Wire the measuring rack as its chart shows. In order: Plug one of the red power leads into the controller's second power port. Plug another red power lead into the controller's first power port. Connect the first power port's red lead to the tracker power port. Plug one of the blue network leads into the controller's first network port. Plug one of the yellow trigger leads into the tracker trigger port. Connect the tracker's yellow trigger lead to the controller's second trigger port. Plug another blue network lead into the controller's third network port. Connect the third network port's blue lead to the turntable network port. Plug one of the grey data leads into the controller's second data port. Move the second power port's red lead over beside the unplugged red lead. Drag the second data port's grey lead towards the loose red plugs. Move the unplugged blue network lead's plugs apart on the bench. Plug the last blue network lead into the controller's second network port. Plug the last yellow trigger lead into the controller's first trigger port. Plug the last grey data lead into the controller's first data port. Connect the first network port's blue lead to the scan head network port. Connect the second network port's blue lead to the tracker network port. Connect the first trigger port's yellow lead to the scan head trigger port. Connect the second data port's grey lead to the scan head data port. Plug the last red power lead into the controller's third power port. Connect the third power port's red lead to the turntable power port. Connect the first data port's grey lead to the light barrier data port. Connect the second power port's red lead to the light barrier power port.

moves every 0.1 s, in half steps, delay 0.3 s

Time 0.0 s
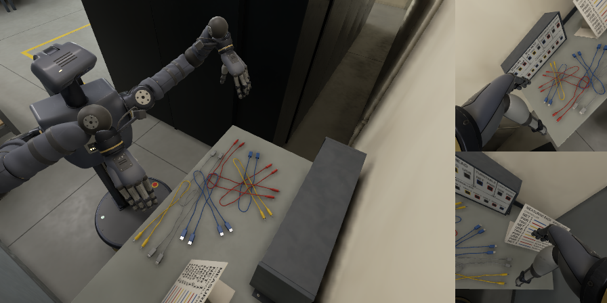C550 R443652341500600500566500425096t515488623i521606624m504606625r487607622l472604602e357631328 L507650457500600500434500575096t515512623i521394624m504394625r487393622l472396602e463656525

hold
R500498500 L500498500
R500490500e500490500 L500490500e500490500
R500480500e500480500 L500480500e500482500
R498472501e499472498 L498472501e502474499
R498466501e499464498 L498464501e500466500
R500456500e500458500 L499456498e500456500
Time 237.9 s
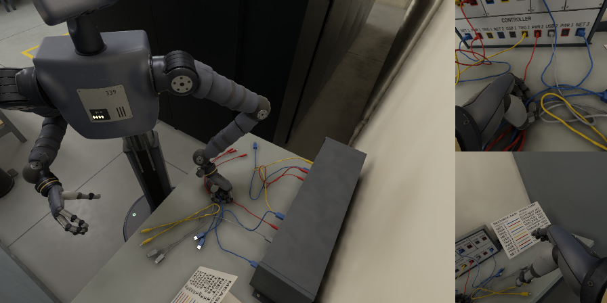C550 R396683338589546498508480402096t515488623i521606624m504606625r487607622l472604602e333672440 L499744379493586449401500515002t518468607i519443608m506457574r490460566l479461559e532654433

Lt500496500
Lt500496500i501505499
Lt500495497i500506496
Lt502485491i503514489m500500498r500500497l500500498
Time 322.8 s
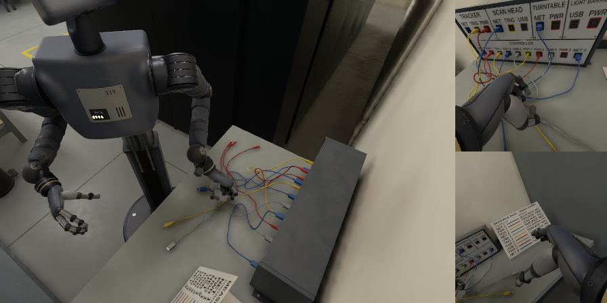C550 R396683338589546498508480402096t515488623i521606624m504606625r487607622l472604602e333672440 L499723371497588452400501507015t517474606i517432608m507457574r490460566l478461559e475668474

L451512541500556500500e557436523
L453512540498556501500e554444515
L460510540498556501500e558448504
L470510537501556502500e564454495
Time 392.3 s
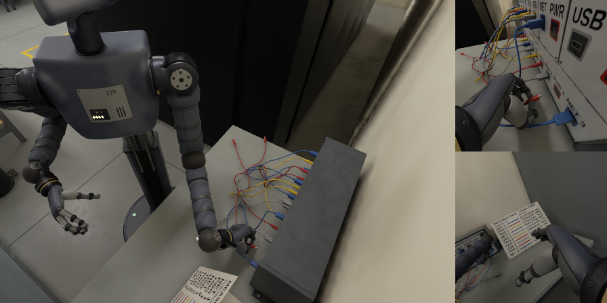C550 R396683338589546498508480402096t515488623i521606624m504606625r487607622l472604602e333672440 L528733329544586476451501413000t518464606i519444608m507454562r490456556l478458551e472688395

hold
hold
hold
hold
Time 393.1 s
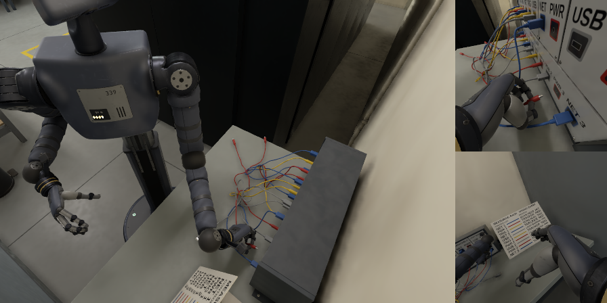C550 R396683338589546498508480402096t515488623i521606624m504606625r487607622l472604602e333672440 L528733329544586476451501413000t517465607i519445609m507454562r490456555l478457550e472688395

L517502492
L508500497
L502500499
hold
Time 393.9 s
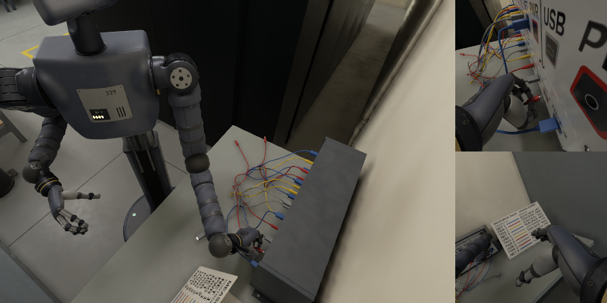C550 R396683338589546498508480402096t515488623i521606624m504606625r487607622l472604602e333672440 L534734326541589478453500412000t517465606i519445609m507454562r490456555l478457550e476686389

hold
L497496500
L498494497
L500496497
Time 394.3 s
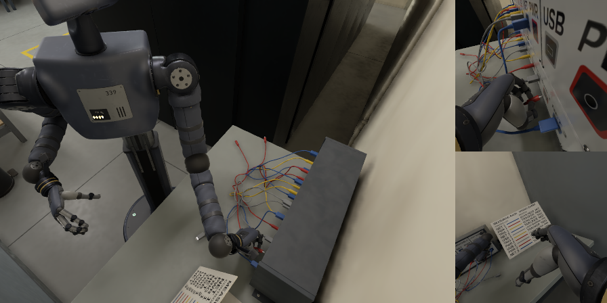C550 R396683338589546498508480402096t515488623i521606624m504606625r487607622l472604602e333672440 L534734326541589478453500412000t517465606i519445609m507454562r490456555l478457550e476686389

L503498498
L505498496
L506498495
L509500496
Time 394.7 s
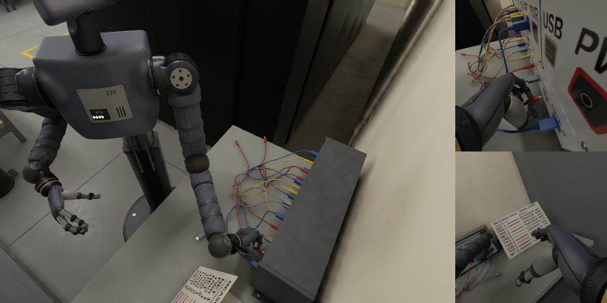C550 R396683338589546498508480402096t515488623i521606624m504606625r487607622l472604602e333672440 L534733326541589478453500412000t517465606i519445609m507454562r490456555l478457550e476686389

L509500496
Lt502486493i503514491m500501501r500500501l500501500
Lt502484491i503516488
L504500499t503482489i504518486
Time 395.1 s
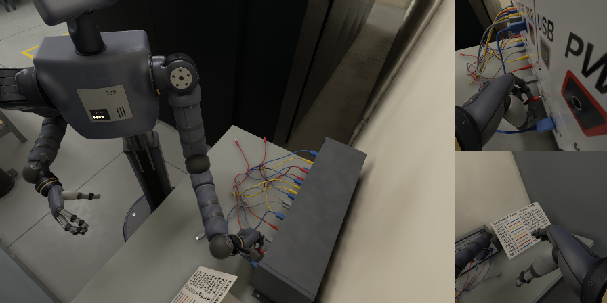C550 R396683338589546498508480402096t515488623i521606624m504606625r487607622l472604602e333672440 L535733325541589478453500412000t517465606i519445609m507454562r490456555l478457550e477685388

Lt503479487i505520484
Lt504477485i505522482
Lt504475483i506524480
L504494499503502498500
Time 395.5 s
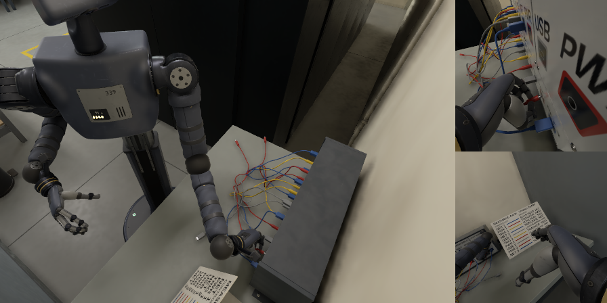C550 R396683338589546498508480402096t515488623i521606624m504606625r487607622l472604602e333672440 L536733325541589478453500412000t516464606i519445609m507455563r490457556l478458551e477685388

L504490499504502495500
L504488499500500493500
L504488499
L504490499498500497500
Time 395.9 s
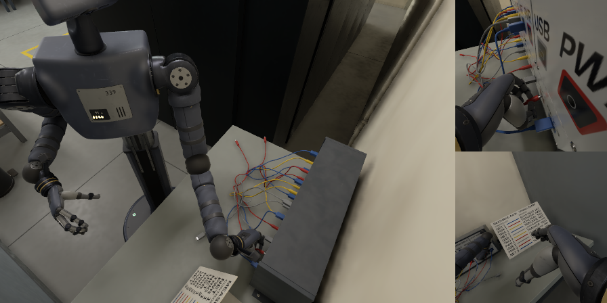C550 R396683338589546498508480402096t515488623i521606624m504606625r487607622l472604602e333672440 L536733325541589479452501412000t516464607i518445609m507455563r490457556l478458551e477685388

hold
hold
hold
hold
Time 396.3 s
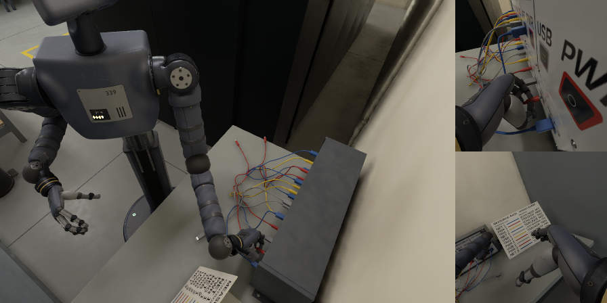C550 R396683338589546498508480402096t515488623i521606624m504606625r487607622l472604602e333672440 L536731325544587478452502412000t515464607i518445609m507455563r490457556l478458551e477685388

hold
hold
hold
hold
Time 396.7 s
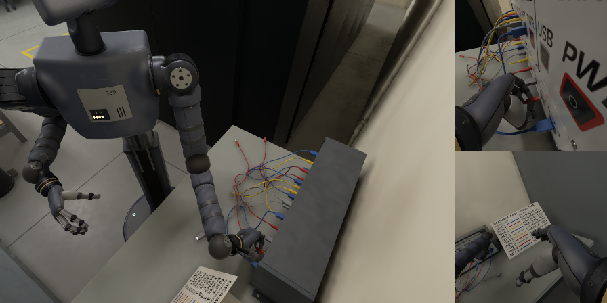C550 R396683338589546498508480402096t515488623i521606624m504606625r487607622l472604602e333672440 L536731325544587478452502412000t515464607i518445609m507455563r490457556l478458551e477685388

hold
hold
hold
hold
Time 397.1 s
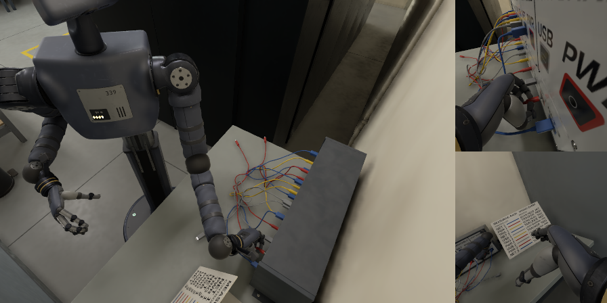C550 R396683338589546498508480402096t515488623i521606624m504606625r487607622l472604602e333672440 L536731325544587478452502412000t515464607i518445609m507455563r490457556l478458551e477685388

hold
hold
hold
hold
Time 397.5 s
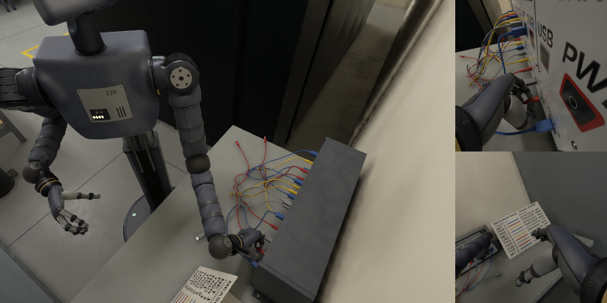C550 R396683338589546498508480402096t515488623i521606624m504606625r487607622l472604602e333672440 L536731325544587478452502412000t514464607i519445609m507455563r490457556l478458551e477685388

hold
L505494494
L507492490
L510490487
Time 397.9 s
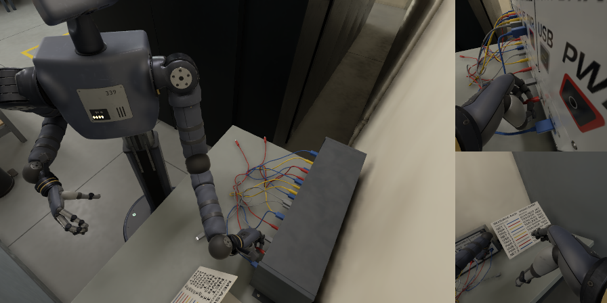C550 R396683338589546498508480402096t515488623i521606624m504606625r487607622l472604602e333672440 L536731325544587478452502412000t514464607i519445609m507455563r490457556l478458551e477685388

L512492486
L515492484
L517492482
L517492480
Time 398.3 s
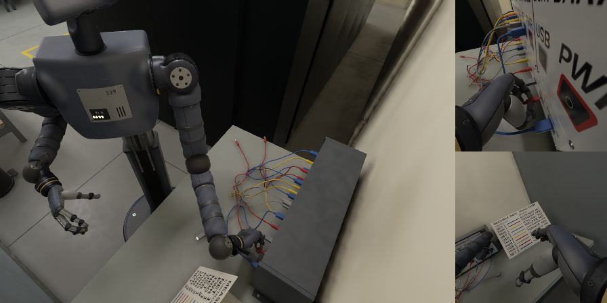C550 R396683339589546498508480402096t515488623i521606624m504606625r487607622l472604602e333672440 L536731325544587479452502412000t514464607i519445609m507455563r490457556l478458551e477685387

L517492480
hold
hold
hold
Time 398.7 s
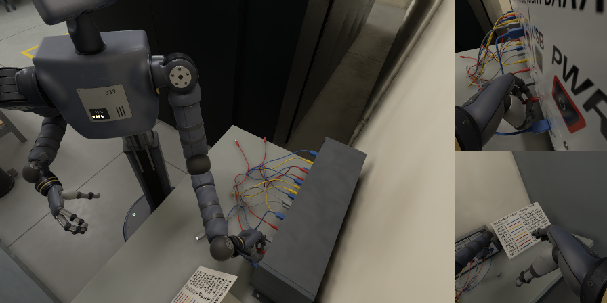C550 R396683339589546498508480402096t515488623i521606624m504606625r487607622l472604602e333672440 L537731324544588479453502412000t513463607i518444609m507455563r490457556l478458551e478684386

hold
hold
L502498496t504487492i503514491
L496498505500500500500t500501500i500501500
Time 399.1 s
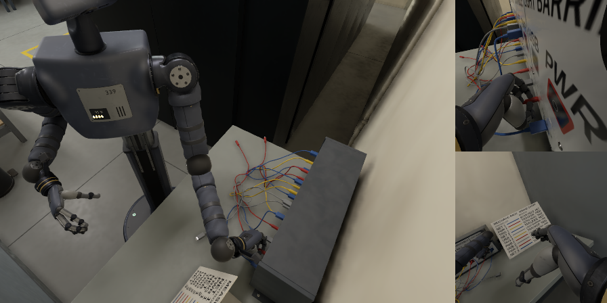C550 R396683339589546498508480402096t515488623i521606624m504606625r487607622l472604602e333672440 L538730323544587479453502412000t513463606i518444609m507455563r490457556l478458551e478684386

L495498506t500501500i500499500
L495500504503500500500t499502500i499497500
Lt499503500i499496500
Lt500507499i499491499m500501503r500501502l500501501
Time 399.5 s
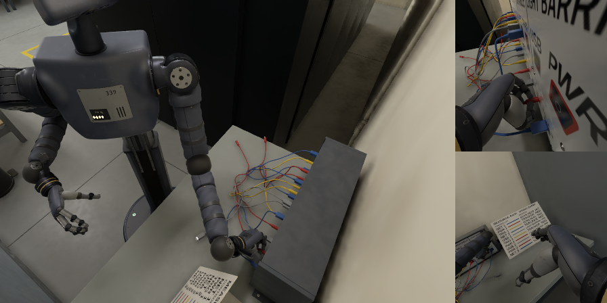C550 R396683338589546498508480402096t515488623i521606624m504606625r487607622l472604602e333672440 L538730324544587479453502412000t514465607i518444610m507455563r490457556l478458551e478684386

Lt502509501i499491498m500501506r500502506l501502505
Lt504506501i500495498m500500506r500501504l501501504
Lt505505500i500499499m500500506r500503504l501502504
L493486500m500500506r500502504l501501504
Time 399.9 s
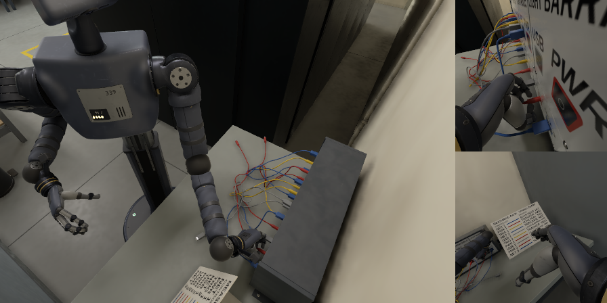C550 R396683338589546498508480402096t515488623i521606624m504606625r487607622l472604602e333672440 L537730324544588480453503412008t513469606i517437609m507456564r490457557l478459551e477684387

L480460510t503503500r500501505e494508519
L462436526497500500500l500499503e488514537
L451422551496498498500t500498500l500500502
L448416571498496497500t499497500l500500501
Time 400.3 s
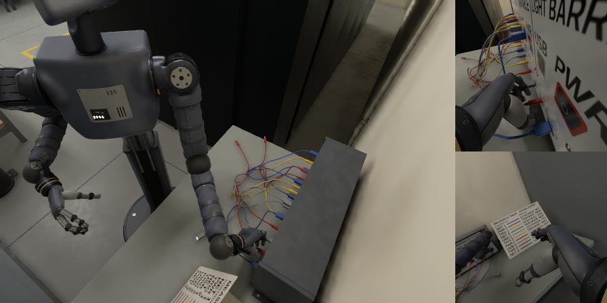C550 R396683338589546498508480402096t515488623i521606624m504606625r487607622l472604602e333672440 L536728325544588479453503412014t518474606i517434608m507456573r490460563l479461557e477685387

L456416585498492497500e460518557
L477424592498484497500e437512542
L504432602498476497500t499499500e429504525
L528442604499468496500e446500511
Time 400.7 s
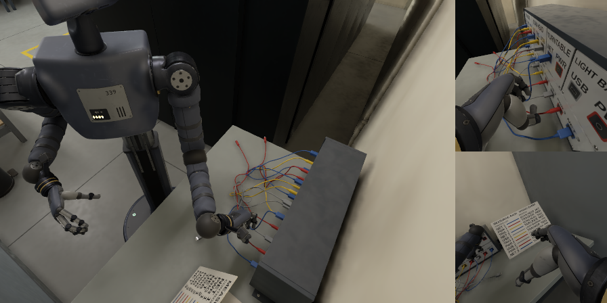C550 R396683338589546498508480402096t515488623i521606624m504606625r487607622l472604602e333672440 L526711337545586478454501411013t518473606i517434608m507456574r490460566l478461559e473688398

L551456605500464497500e475498496
L567466603502460499500e498498484
L574472602502458499500e514496475
L571478602502454499500e522496469
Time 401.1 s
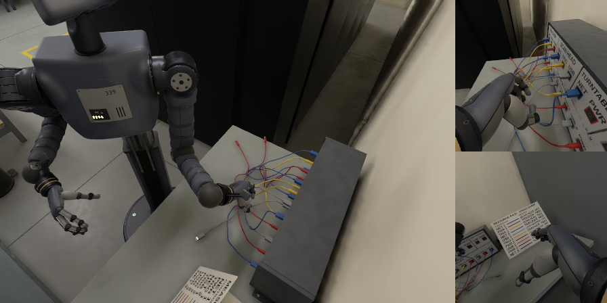C550 R396683338589546498508480402096t515488623i521606624m504606625r487607622l472604602e333672440 L528697358550585485471500404011t517472606i517434608m507456574r490460566l478461559e460690404

L563482605502448499500e527492460
L549490603502444499500e528490454
L535500596502442499500e527486452
L517508587502442499500e524484452
